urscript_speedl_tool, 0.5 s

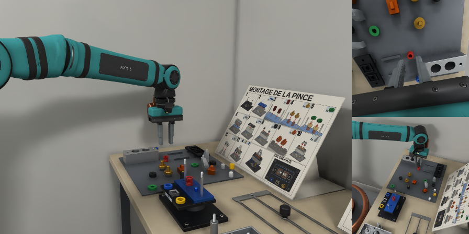R -37 279 973, 0 100 -1, -93 0 -38, 25. Camera 364, 0 19 98, 100 1 0

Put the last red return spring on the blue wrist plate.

speedl(in_tool([-0.001, 0.001, 0.003, 0.00, 0.00, 0.00]), a=5)
rq_move(196)
